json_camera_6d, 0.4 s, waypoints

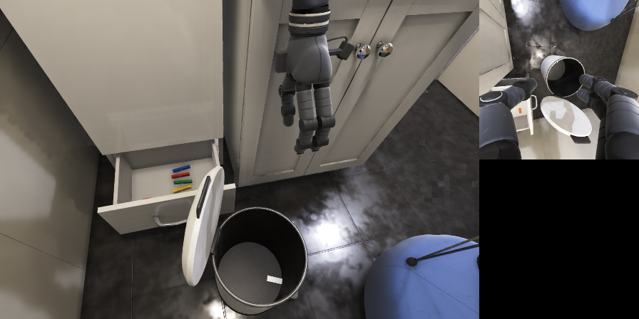R 117 -59 485, 7 79 61, 20 59 -78, 78, tips 0 -54 177, 15 47 178, -15 47 178. Camera 859, 5 -58 -82
{"arm": {"position": [0.117, -0.059, 0.485], "rotation": [0.977, -0.174, 0.120, 0.201, 0.590, -0.782], "gripper": 0.078, "thumb": [0.000, -0.054, 0.177], "index": [0.015, 0.047, 0.178], "middle": [-0.015, 0.047, 0.178]}}

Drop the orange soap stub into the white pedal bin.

{"arm": {"position": [0.068, -0.050, 0.463], "rotation": [0.977, -0.173, 0.121, 0.201, 0.589, -0.783], "gripper": 0.066, "thumb": [0.000, -0.048, 0.177], "index": [0.015, 0.044, 0.178], "middle": [-0.015, 0.044, 0.178]}}
